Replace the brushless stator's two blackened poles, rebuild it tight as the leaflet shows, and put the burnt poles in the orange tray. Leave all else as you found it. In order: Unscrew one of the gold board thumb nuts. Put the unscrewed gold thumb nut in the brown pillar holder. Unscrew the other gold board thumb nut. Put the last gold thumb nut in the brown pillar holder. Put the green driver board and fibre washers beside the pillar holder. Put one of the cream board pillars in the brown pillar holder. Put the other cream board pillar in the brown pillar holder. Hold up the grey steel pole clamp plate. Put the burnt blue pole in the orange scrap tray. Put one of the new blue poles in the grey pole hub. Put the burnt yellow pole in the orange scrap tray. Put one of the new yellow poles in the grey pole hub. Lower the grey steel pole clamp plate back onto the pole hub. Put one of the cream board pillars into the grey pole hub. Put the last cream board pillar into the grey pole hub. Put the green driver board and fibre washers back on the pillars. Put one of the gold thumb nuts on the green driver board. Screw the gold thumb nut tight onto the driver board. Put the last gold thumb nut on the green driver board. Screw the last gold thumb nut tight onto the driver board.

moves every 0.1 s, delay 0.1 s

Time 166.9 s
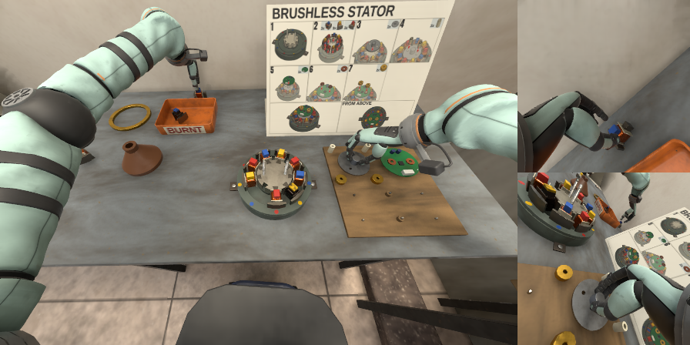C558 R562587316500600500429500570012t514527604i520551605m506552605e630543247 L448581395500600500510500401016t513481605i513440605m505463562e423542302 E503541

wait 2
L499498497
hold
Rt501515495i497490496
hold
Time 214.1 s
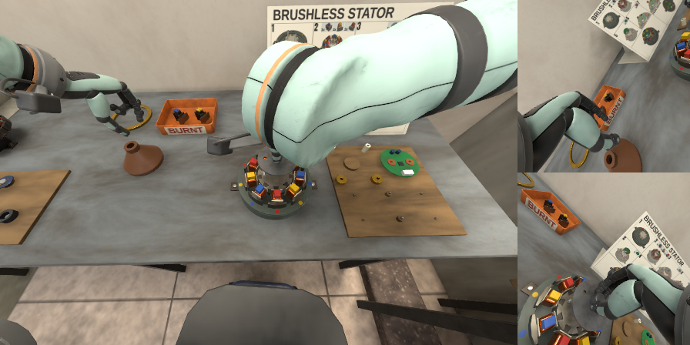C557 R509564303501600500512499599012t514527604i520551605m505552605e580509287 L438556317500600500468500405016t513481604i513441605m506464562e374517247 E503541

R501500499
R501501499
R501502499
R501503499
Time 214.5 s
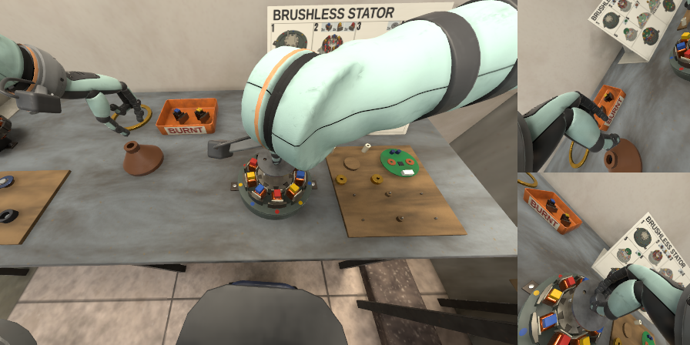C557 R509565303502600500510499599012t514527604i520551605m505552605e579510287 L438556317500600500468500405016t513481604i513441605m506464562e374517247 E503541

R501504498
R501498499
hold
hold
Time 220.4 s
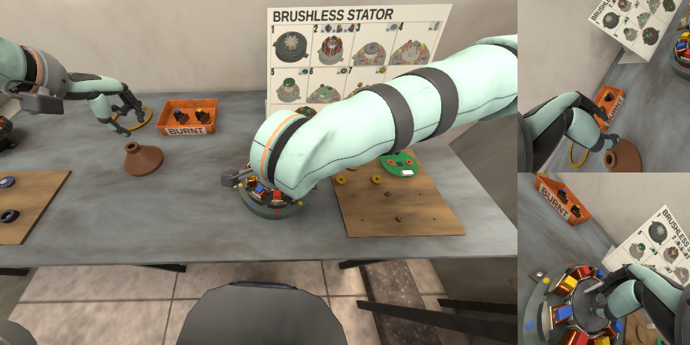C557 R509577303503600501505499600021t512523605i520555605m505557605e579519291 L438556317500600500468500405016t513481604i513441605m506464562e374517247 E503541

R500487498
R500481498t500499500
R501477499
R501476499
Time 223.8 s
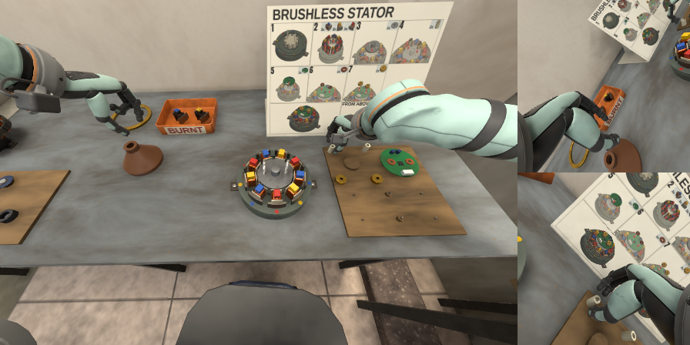C557 R550587328500600500499500600027t512519605i520559605m505559605e617541270 L438556317500600500468500405016t513481604i513441605m506464562e373517247 E503541

R501503498
hold
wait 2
Rt500507500i500496500m500495500
hold
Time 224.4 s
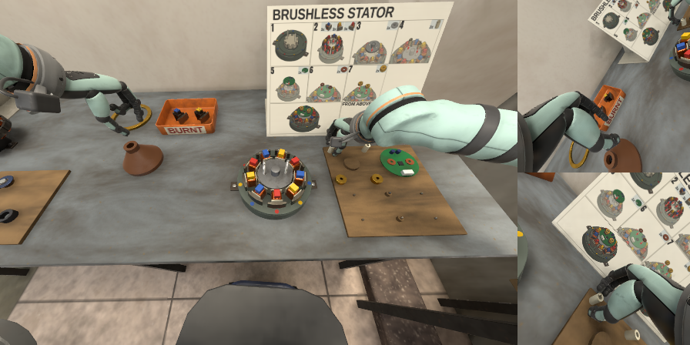C557 R550588328500600500499500600027t512519605i520559605m505559605e617541269 L438556317500600500468500405016t513481604i513441605m506464562e373517247 E503541

Ri500496500m500495500
Rt500506499i500495500m500495499
Rt500506500m500495500
Ri500495500m500495500
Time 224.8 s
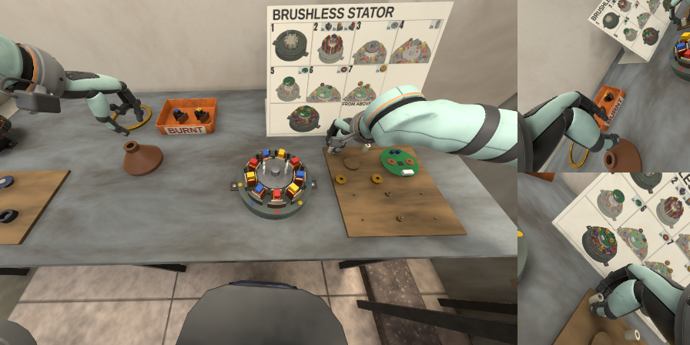C557 R550588328500600500499500600014t513527605i520554605m505553605e617541269 L438556317500600500468500405016t513481604i513441605m506464562e373517247 E503541

Rt500504500i500495500m500496500
Rt500506500i500495500m500495500
Rt500503499i500499500m500499500
Rt501508498i499498499m500498499
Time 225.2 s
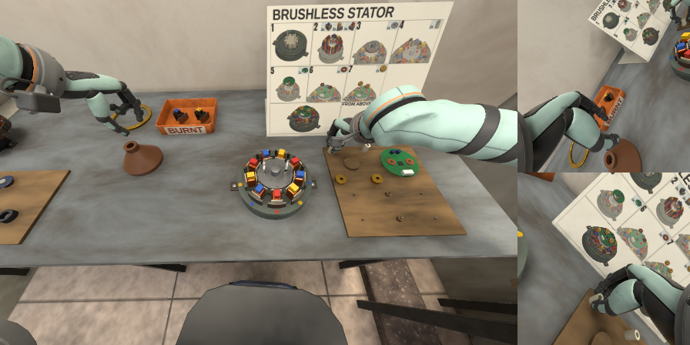C557 R550588328500600500499500600007t512530606i521550606m505549606e617541269 L438556317500600500468500405016t513481604i513441605m506464562e373517247 E503541

Rt501512495i499496498m500496497
Rt501514495i498494498m500494497
Rt501512495m500494497
R500493499t501512496i498493498m500493497
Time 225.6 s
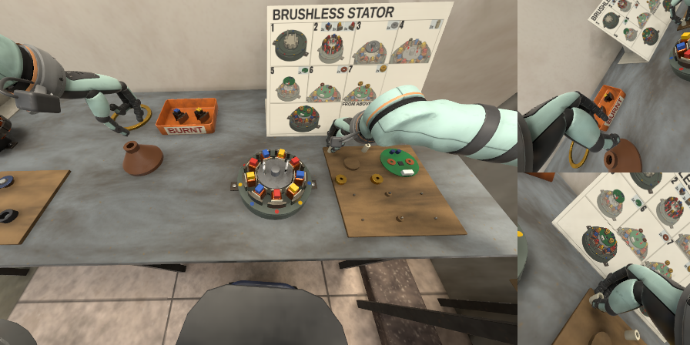C557 R550588328500600500499500600005t513533604i520550605m505549605e617541269 L438556317500600500468500405016t513481604i513441605m506464562e373517247 E503541

R500484499
R496477496500502500500
R489473491500504500500
R481472485500506500500
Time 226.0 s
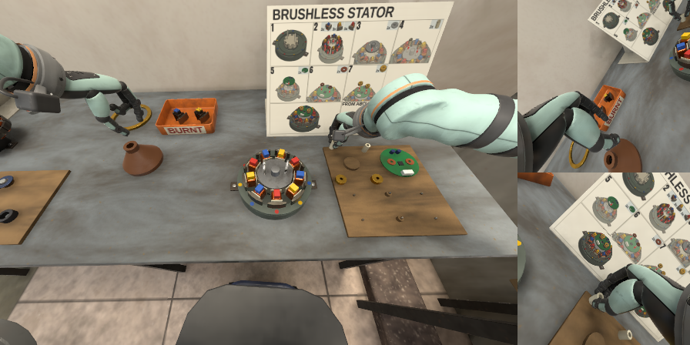C557 R549581327500600500501500600005t513532605i520550606m506549605e616536271 L438556317500600500468500405016t513481604i513441605m506464562e373517247 E503541

R473471479500509500500
R467471475500511500500
R465473474500512500500
R464476473500513500500
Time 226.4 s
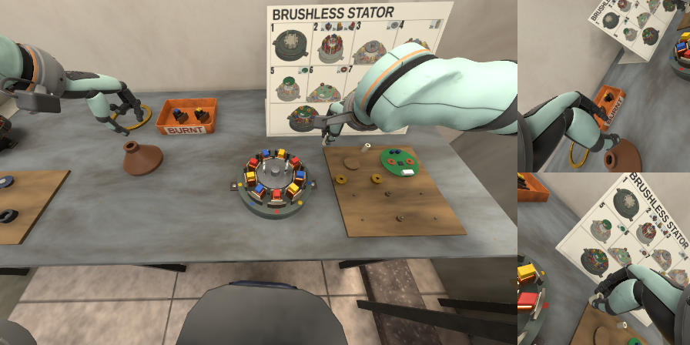C557 R536569318500600501515499599005t513532605i520550606m506549605e604524279 L438556317500600500468500405016t513481604i513441605m506464562e373517247 E503541

R463478472499512500500
R464482473499511500500
R468489475500509500500
R477496480500506500500
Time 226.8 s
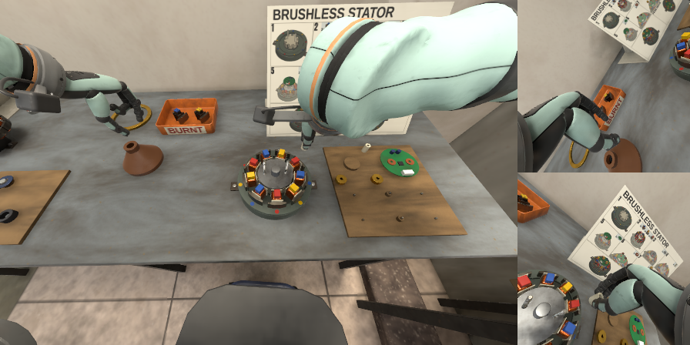C557 R520561307500600501533499595005t513532605i520550606m506549605e585506283 L438556317500600500468500405016t513481604i513441605m506464562e374517247 E503541

R488503489499503501500
R496505496
hold
hold
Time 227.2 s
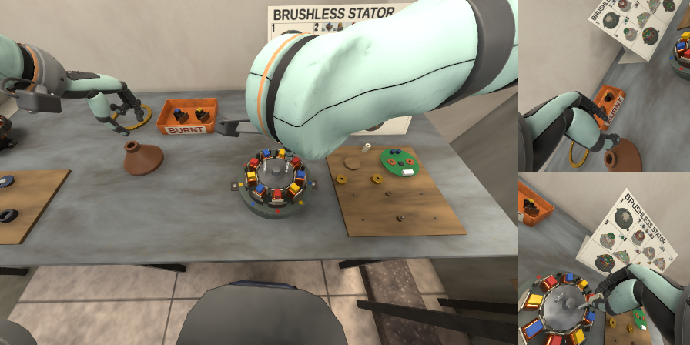C557 R515563303500600500537500593005t513532605i520550606m506549605e580504284 L438556317500600500468500405016t513481604i513441605m506464562e374517247 E503541

hold
hold
hold
hold
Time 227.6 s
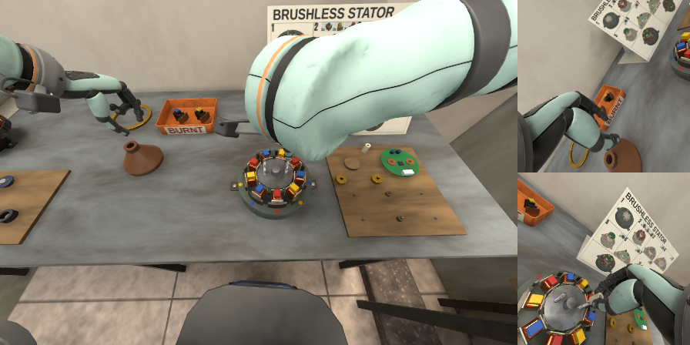C557 R515563303499600500536500593005t513532605i520550606m506549605e580504284 L438556317500600500468500405016t513481604i513441605m506464562e374517247 E503541

hold
hold
R501499498
R502499498
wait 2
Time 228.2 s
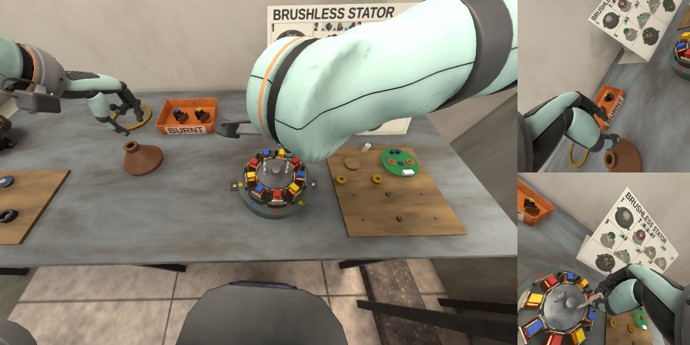C557 R516563303499600500536500593005t513532605i520550606m506549605e580504284 L438556317500600500468500405016t513481604i513441605m506464562e374517247 E503541

hold
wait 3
R500499498502500498500
R499499497504500496500
R499500497504501496500
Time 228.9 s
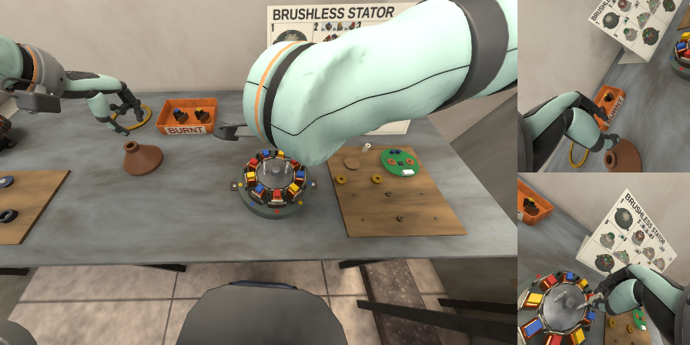C557 R515563303502600503536497593005t513532605i520550606m506549605e578503284 L438556317500600500468500405016t513481604i513441605m506464562e373517247 E503541

R500501498
R501502499501500500500
R502502499
R502503499
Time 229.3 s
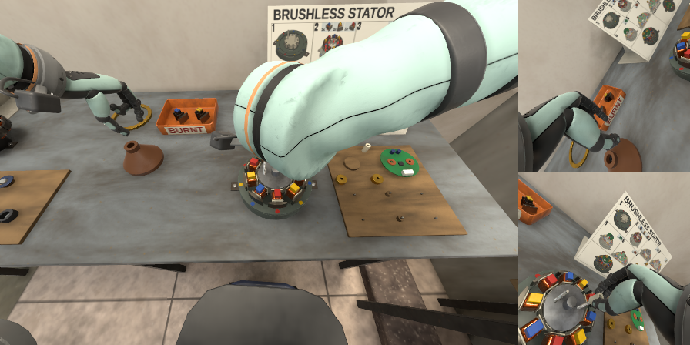C557 R515564303504600505537494593005t513532605i520550606m506549605e577502284 L438556317500600500468500405016t513481604i513441605m506464562e374517247 E503541

R501504499
R500504498
R500504498
R501504499
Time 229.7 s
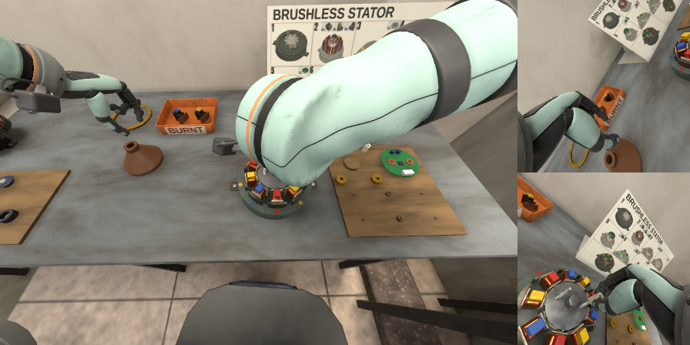C557 R515567302504600505537494593005t513532605i520550606m506549605e576504285 L438556317500600500468500405016t513481604i513441605m506464562e374517247 E503541

R501504499
R501504499
R501504499
R501504499e500508504
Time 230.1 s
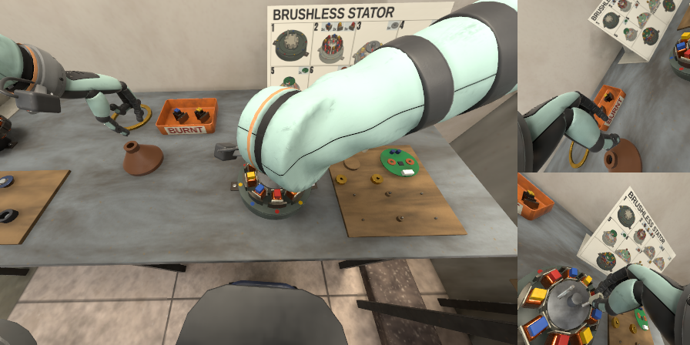C557 R515569303504600505537494593005t513532605i520550606m506549605e576505286 L438556317500600500468500405016t513481604i513441605m506464562e374517247 E503541

R501504499e500508504
R501504499e500508504
R501503499
R501504498
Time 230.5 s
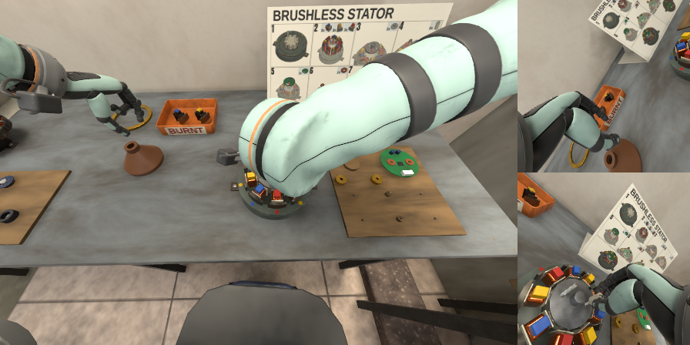C557 R515572303504600505537494593005t513532605i520550606m506549605e575508287 L438556317500600500468500405016t513481604i513441605m506464562e374517247 E503541

R501504498
R501504499
R501504499
R501504499
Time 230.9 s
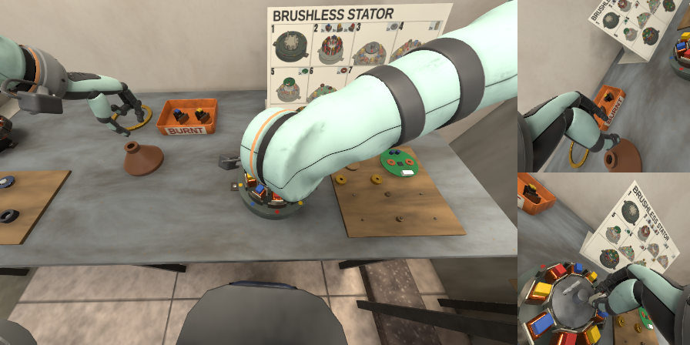C557 R515574303504600505537494593005t513532605i520550606m506549605e575509288 L438556317500600500468500405016t513481604i513441605m506464562e374517247 E503541

R501504499
R501503499
hold
hold
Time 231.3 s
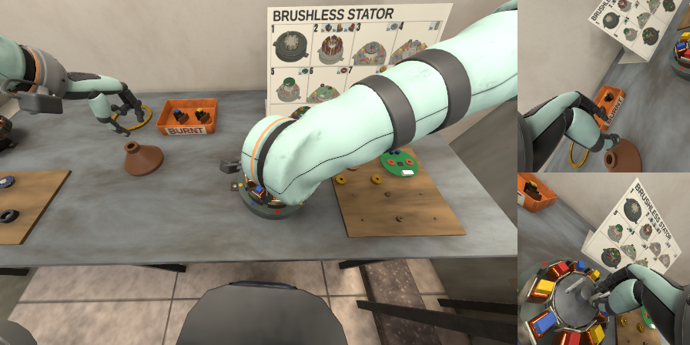C557 R515576303504600505537494593005t513532605i520550606m506549605e575510289 L438556317500600500468500405016t513481604i513441605m506464562e374517247 E503541

Rt500509497i500495498m499496498
R500499499500499500500t500503499i500498499m500498499
Rt500499500i500501500m500501500
R501499499500500500500t500499500i499502500
R501498499t500498500i499502500m500502500
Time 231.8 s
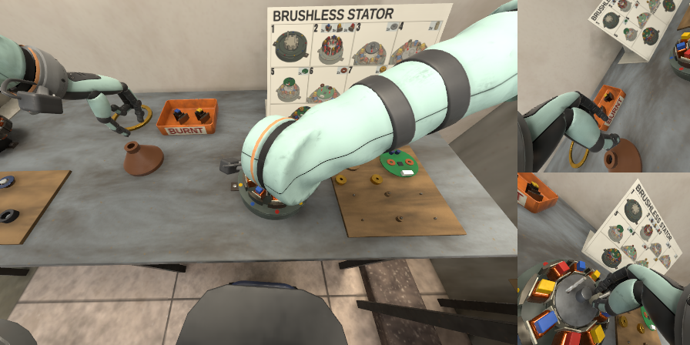C557 R515576303504600505536494593006t513531605i520551605m505549605e575510289 L438556317500600500468500405016t513481604i513441605m506464562e374517247 E503541

R501496499t500498500i499503500m500503500
R501490499t500493500i500506500m500506500
R501484498t500489500i500510500m500511500
R501477498i500506500m500507500
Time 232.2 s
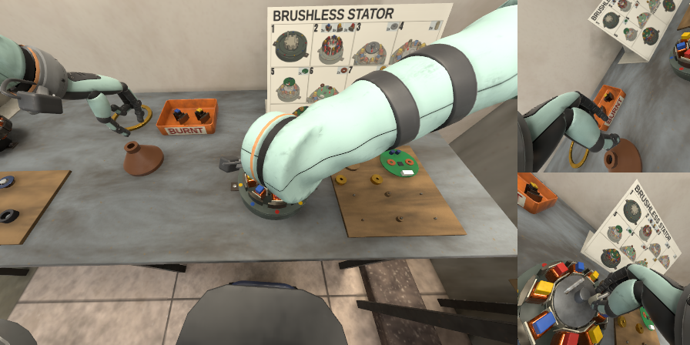C557 R515573303504600505536494593015t513527605i520556606m505554605e575507287 L438556317500600500468500405016t513481604i513441605m506464562e374517247 E503541

R502473499
R509478503i500499500e515497494
R518487507500498500500
R530496513499496500500
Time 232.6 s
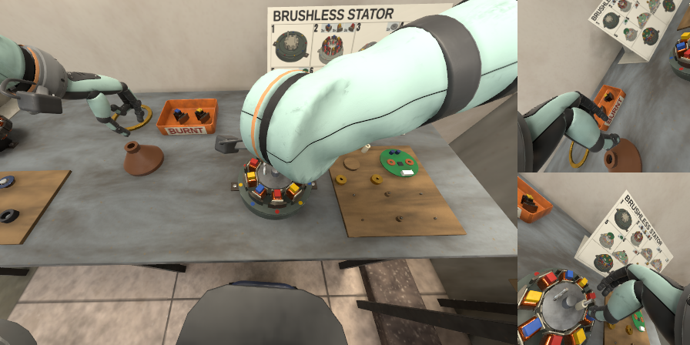C557 R517564303504600505536494593028t512519605i520560606m505560605e579504284 L438556317500600500468500405016t513481604i513441605m506464562e374517248 E503541

R540501517499494501500
R544506518499492501500
R545509518499492500500
R545510518500492500500
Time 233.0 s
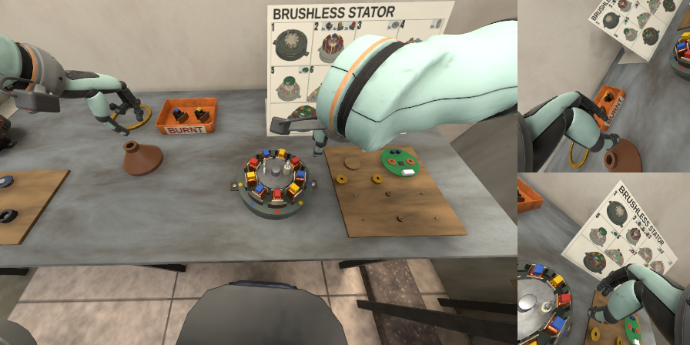C557 R535565311502600503526496597028t512519605i520559606m505560605e604517276 L438556317500600500467500405016t513481604i513441605m506464562e373517247 E503541

R544512518500491501500
R543513518499490501500
R543514519499491500500
R543516519499492500500
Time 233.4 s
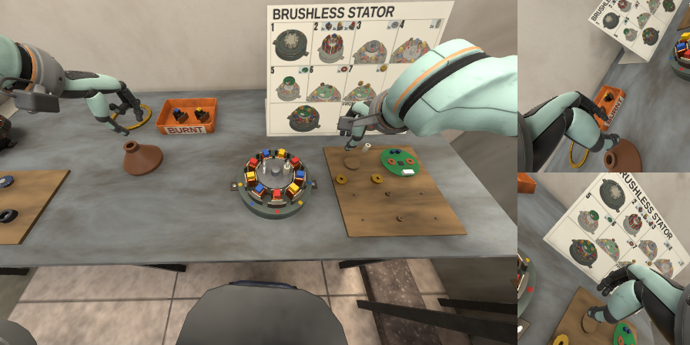C557 R554571320501600502512498599028t512519605i520559606m505560605e621528262 L438556317500600500467500405016t513481604i513441605m506464562e373517247 E503541

R541517517499492500500
R536518515500493500500
R529518512500495500500
R518515506500497500500
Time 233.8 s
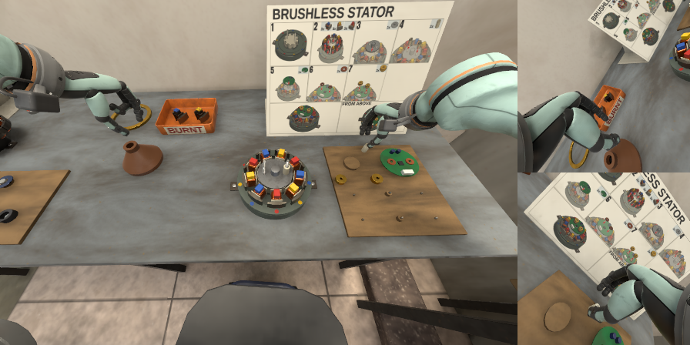C557 R571580327500600500501500600028t512519605i520559606m505560605e627532253 L438556317500600500468500405016t513481604i513441605m506464562e373517247 E503541

R507511502
R501505500
hold
hold
